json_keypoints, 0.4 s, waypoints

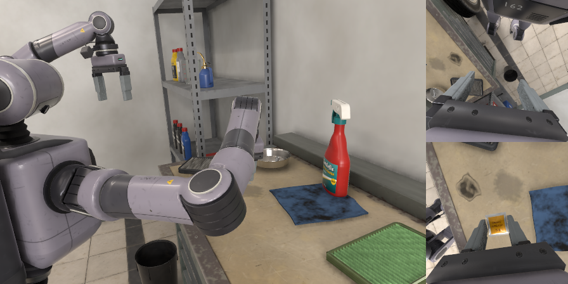R 360 -459 99, 26 22 -94, 59 -81 -2, 44. L 335 -63 326, 0 0 -100, 0 100 0, 94. Camera -318 -740 421, 85 45 -29, 45 -89 -8
{"right": {"points": [329.3, -485.0, 211.7, 341.1, -433.3, 99.4, 379.2, -485.0, 97.9]}, "left": {"points": [335.2, -63.5, 445.5, 335.4, -6.5, 325.5, 335.4, -120.5, 325.5]}}

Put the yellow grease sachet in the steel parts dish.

{"right": {"points": [431.7, -461.8, 208.2, 474.9, -416.9, 101.4, 483.6, -475.4, 96.8]}, "left": {"points": [335.5, -63.3, 445.5, 335.5, -6.4, 325.5, 335.6, -120.4, 325.5]}}
